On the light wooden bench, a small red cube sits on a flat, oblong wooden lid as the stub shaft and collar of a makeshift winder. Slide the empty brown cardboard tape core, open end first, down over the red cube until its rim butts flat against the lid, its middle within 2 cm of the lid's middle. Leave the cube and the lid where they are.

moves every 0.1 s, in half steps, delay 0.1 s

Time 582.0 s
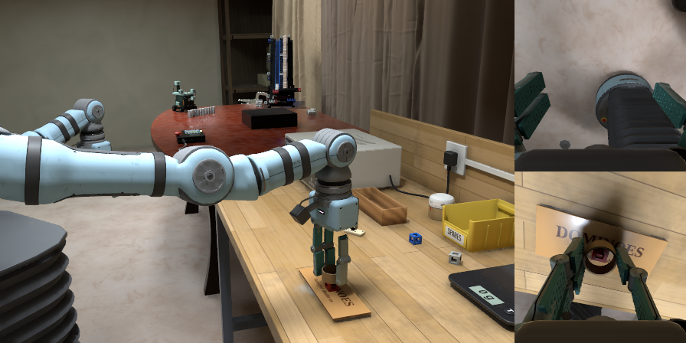C515 R533597440501600501547500412038e478542413 L389592549500600500585500448120e358550500

R498506500e500510500 L500506500e500510500
R498510500 L498510498
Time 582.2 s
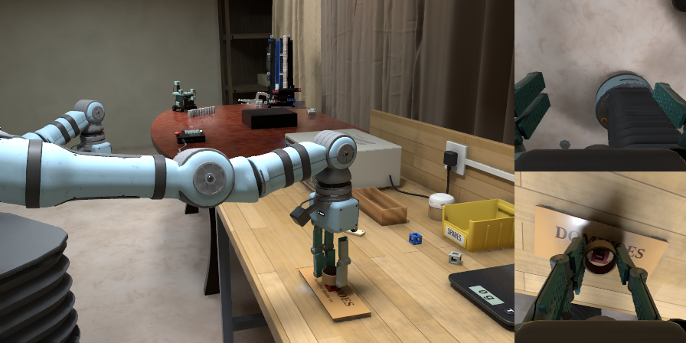C515 R533597440501600501547500412038e478542413 L389593549500600500585500448120e358551500

R500510498e500514500 L498510498e500514500
R500508500 L500508500
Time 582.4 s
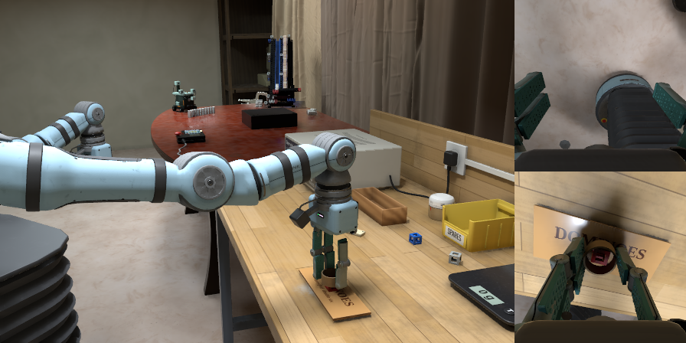C515 R533598440501600501547500412038e478544413 L389594549500600500585500448120e358552500

R500510500e500512500 L500510500e500510500
R500510500 L500510500
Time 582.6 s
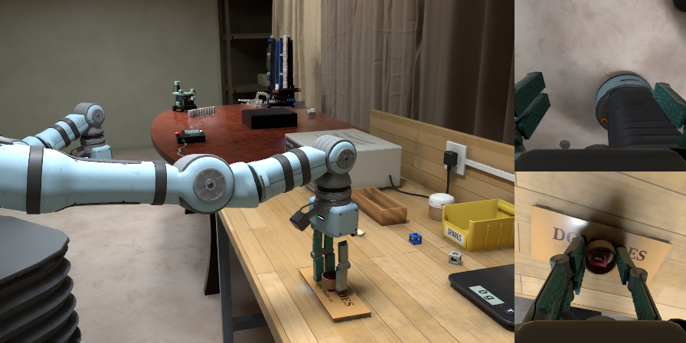C515 R533599440501600501547500412038e478545413 L389595549500600500585500448120e358553500

R500510498e500512500 L500510500e500512500
R500506500 L500506500
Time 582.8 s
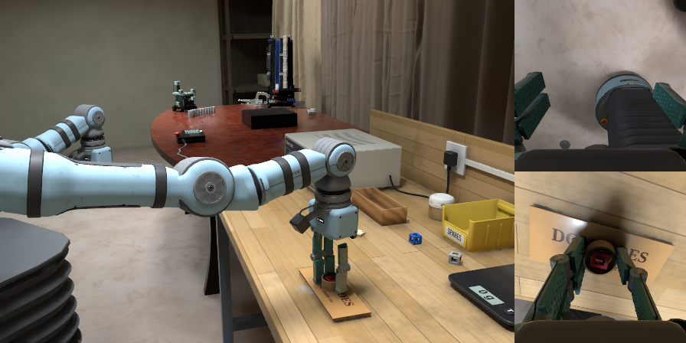C515 R533601440501600501547500412038e478546413 L389596549500600500585500448120e358554500

R498506500 L500506500
R498504500e500506500 L500506500e500506500
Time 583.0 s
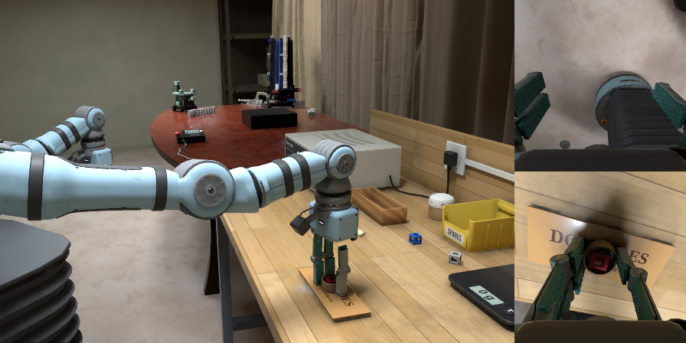C515 R533601439501600501547500412038e478547413 L389597549500600500585500448120e358555500

R500506500
R500500500 L500498500
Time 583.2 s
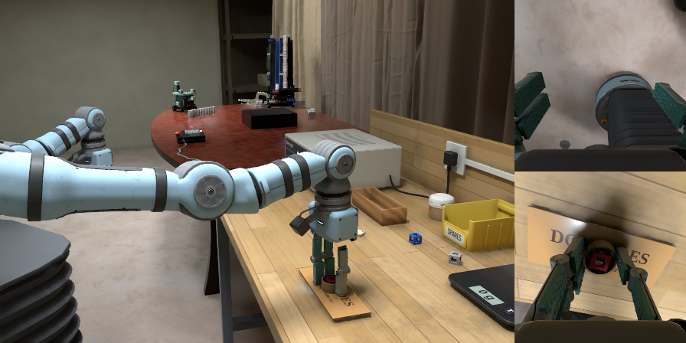C515 R533601440501600501547500412038e478547413 L389597549500600500585500448120e358555500

hold
hold
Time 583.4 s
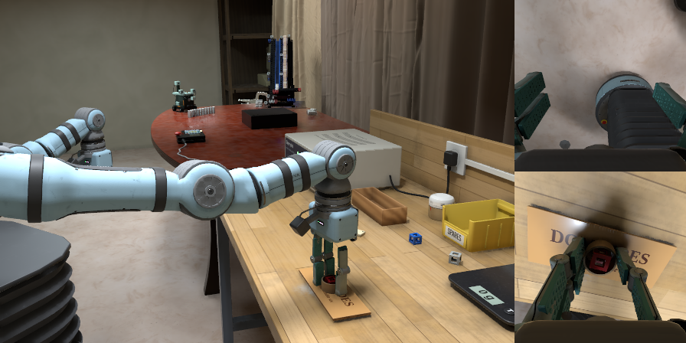C515 R533601440501600501547500412038e478547413 L389597549500600500585500448120e358556500

hold
hold
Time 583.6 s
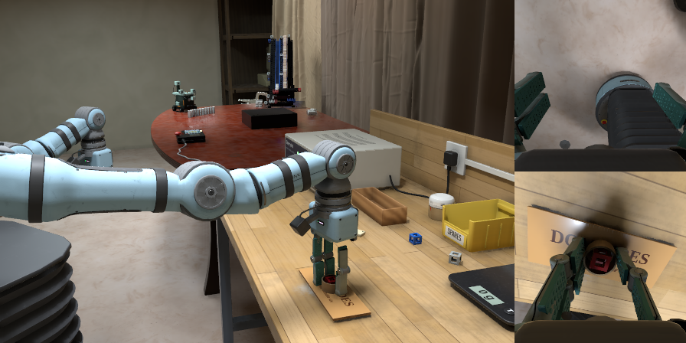C515 R533601440501600501547500412038e478547413 L389597549500600500585500448120e358555500

R500500500500500500515
R500500500500500500510
hold
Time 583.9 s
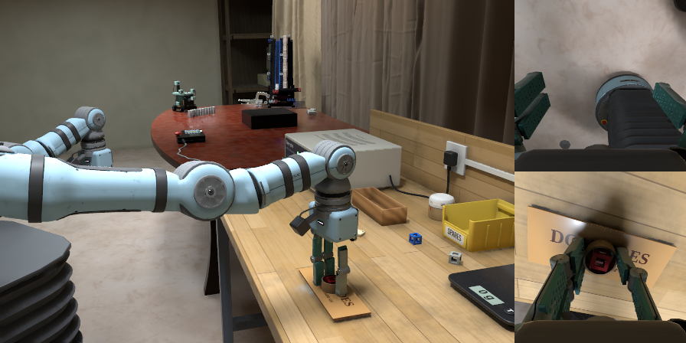C515 R533601440501600501547500412039e478547413 L389597549500600500585500448120e358555500

hold
R500498500500500500514
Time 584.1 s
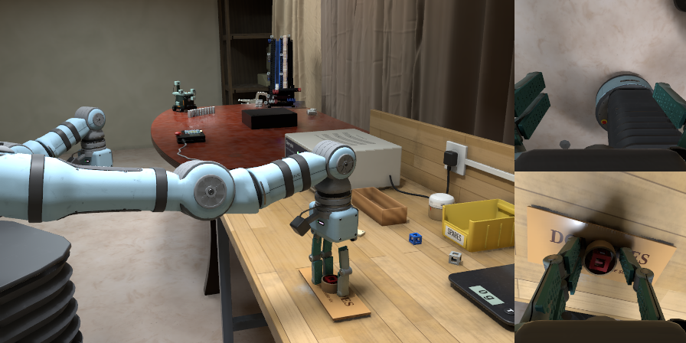C515 R533602440501600501547500412049e478547413 L389597549500600500585500448120e358555500

hold
hold
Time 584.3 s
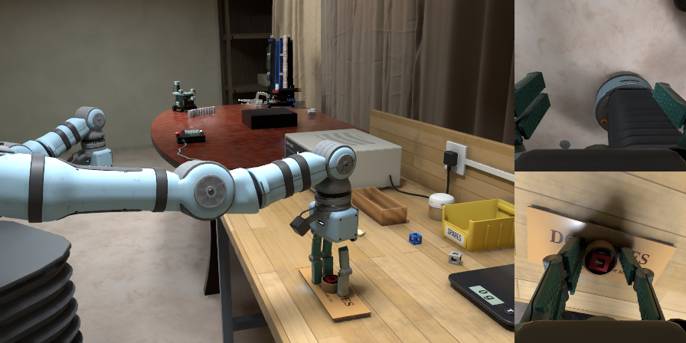C515 R533601440501600501547500412053e478547413 L389597549500600500585500448120e358555500

hold
R498500500500500500510
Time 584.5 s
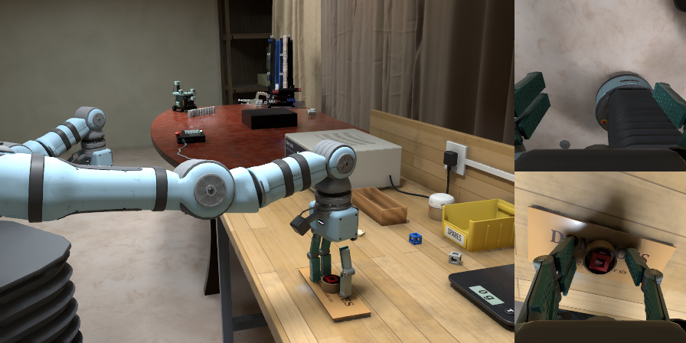C515 R533601440501600501547500412063e478547413 L389597549500600500585500448120e358555500

R498494500
R500486498500500500516
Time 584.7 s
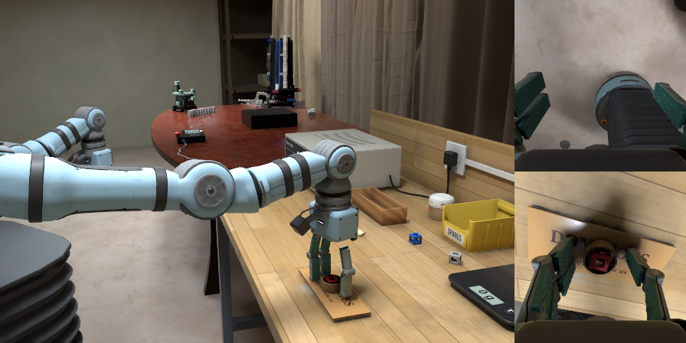C515 R533601440501600501547500412070e478547413 L389597549500600500585500448120e358555500

R500474500
R500464500500500500522
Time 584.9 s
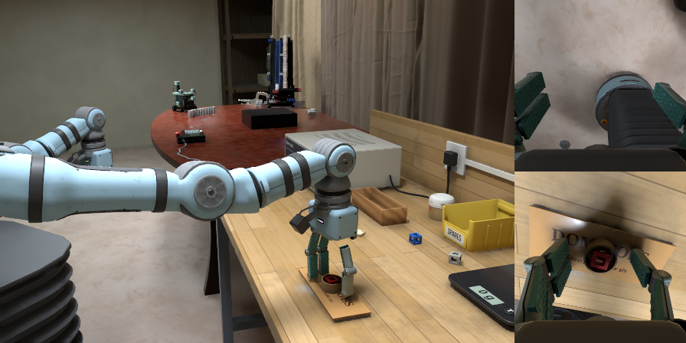C515 R533600440501600501547500412080e478547413 L389597549500600500585500448120e358555500

R498456498
R498450498500500500527
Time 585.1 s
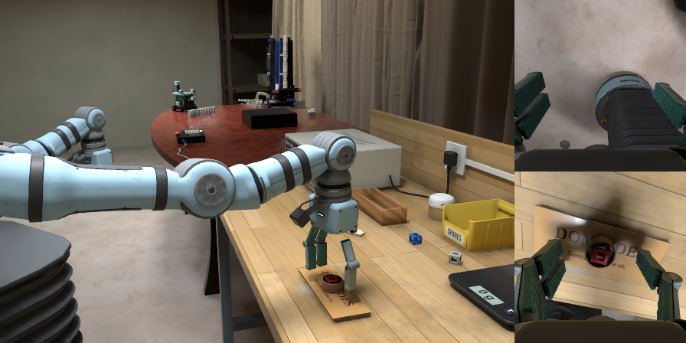C515 R533597440501600501547500412094e478546413 L389597549500600500585500448120e358555500

R496448499
R496448499
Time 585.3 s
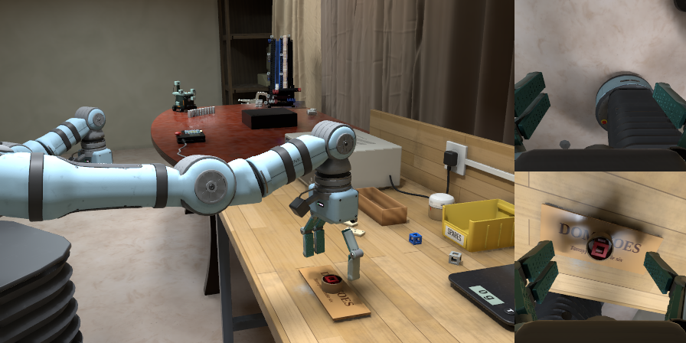C515 R533591440502600501547500412109e479545413 L389597549500600500585500448120e358555500

R496452497
R494460497
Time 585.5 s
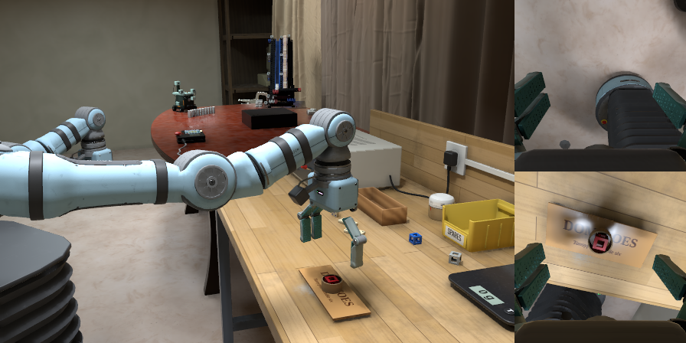C515 R532586440502600501547500412120e479543413 L389597549500600500585500448120e358555500

R496472499
R496482501
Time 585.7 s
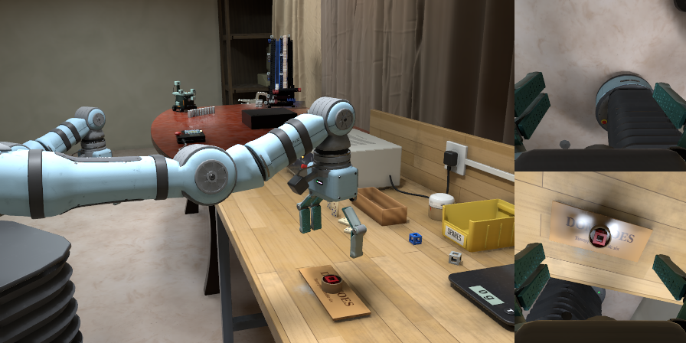C515 R532582439502600501547500412120e479541413 L389597549500600500585500448120e358555500

R498492500
hold
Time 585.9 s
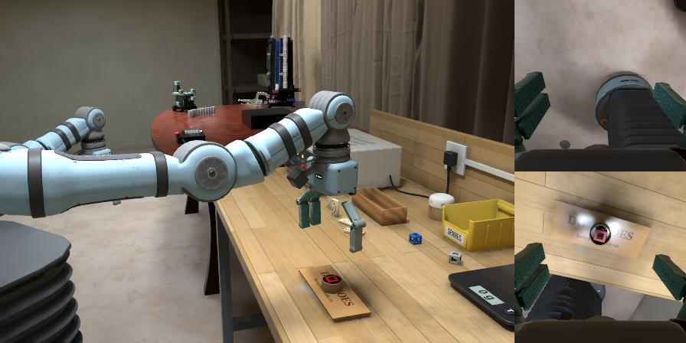C515 R532580439501600501547500412120e479540414 L389597549500600500585500448120e358555500

hold
hold
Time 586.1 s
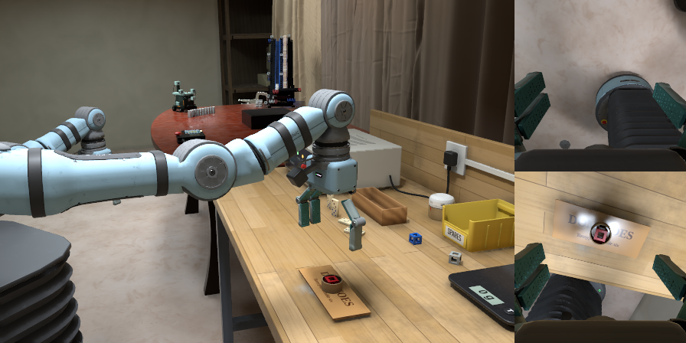C515 R532579439501600501547500412120e479539414 L389597549500600500585500448120e358555500

hold
hold
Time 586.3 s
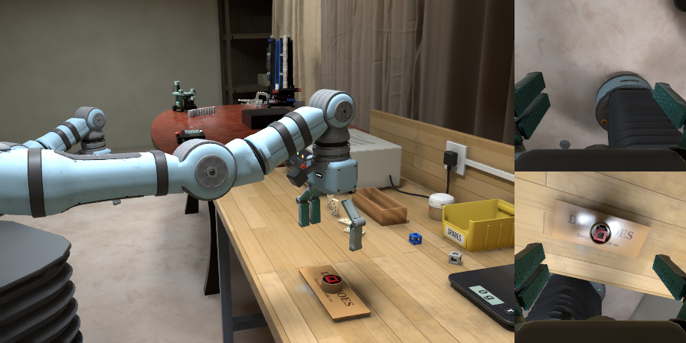C515 R532579439501600501547500412120e479539414 L389597549500600500585500448120e358555500

hold
hold
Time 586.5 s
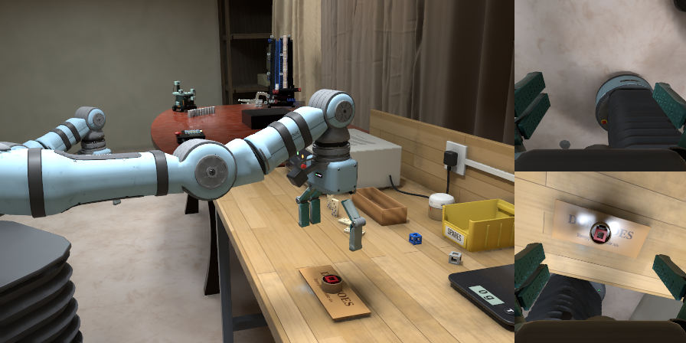C515 R532579439501600501547500412120e479539414 L389597549500600500585500448120e358555500

hold
hold
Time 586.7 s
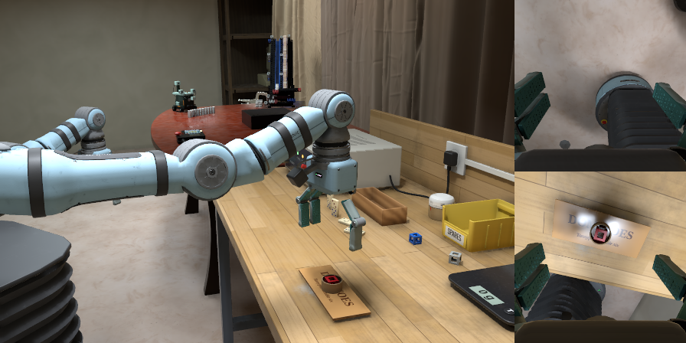C515 R532579439501600501547500412120e479539414 L389597549500600500585500448120e358555500

hold
hold
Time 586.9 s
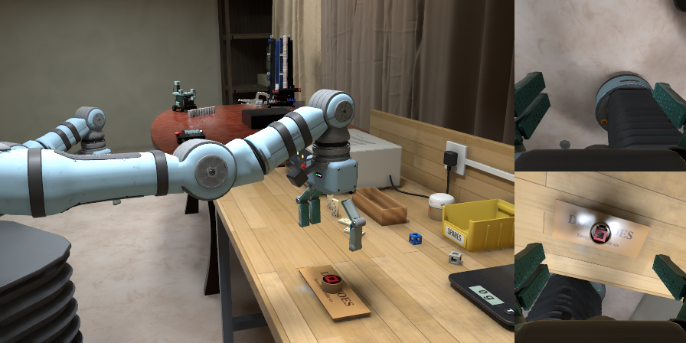C515 R532579439501600501547500412120e479539414 L389597549500600500585500448120e358555500

done
